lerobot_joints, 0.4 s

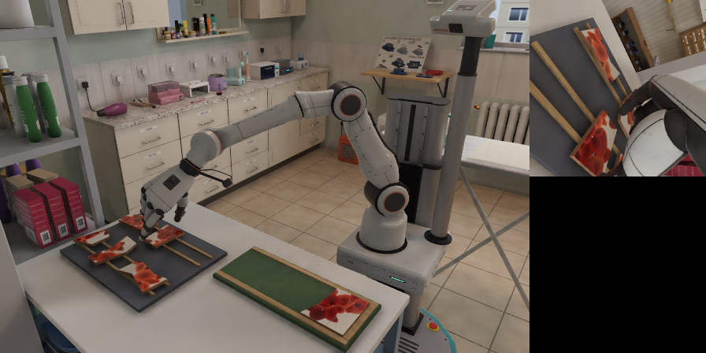R joints 45 21 89 13 33 -77, 596 -488 62, 1 -44 -90, 100 1 0, 79, tips 21 -2 177, 21 135 178, 9 62 105, -14 57 94, -31 55 84. Torso joints 359. Base. Camera 1244 387 686, -73 -55 -41, -59 81 -2
{"j1.pos": 44.5, "j2.pos": 20.7, "j3.pos": 88.7, "j4.pos": 12.9, "j5.pos": 33.3, "j6.pos": -77.2, "grip.pos": 58, "thumb_x.pos": 21.0, "thumb_y.pos": -2.1, "thumb_z.pos": 176.8, "index_x.pos": 21.2, "index_y.pos": 134.6, "index_z.pos": 178.4, "middle_x.pos": 8.9, "middle_y.pos": 61.7, "middle_z.pos": 105.2, "ring_x.pos": -13.9, "ring_y.pos": 56.7, "ring_z.pos": 93.5, "little_x.pos": -30.7, "little_y.pos": 55.2, "little_z.pos": 84.2, "t1.pos": 358.7, "forward.pos": 0.0, "left.pos": 0.0, "turn_left.pos": 0.0}

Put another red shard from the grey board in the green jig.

{"j1.pos": 44.4, "j2.pos": 21.0, "j3.pos": 89.8, "j4.pos": 14.1, "j5.pos": 31.7, "j6.pos": -77.7, "grip.pos": 58, "thumb_x.pos": 21.1, "thumb_y.pos": -1.8, "thumb_z.pos": 176.7, "index_x.pos": 21.3, "index_y.pos": 134.8, "index_z.pos": 178.4, "middle_x.pos": 8.8, "middle_y.pos": 61.8, "middle_z.pos": 104.9, "ring_x.pos": -13.7, "ring_y.pos": 56.3, "ring_z.pos": 93.0, "little_x.pos": -30.4, "little_y.pos": 55.1, "little_z.pos": 84.2, "t1.pos": 358.7, "forward.pos": 0.0, "left.pos": 0.0, "turn_left.pos": 0.0}
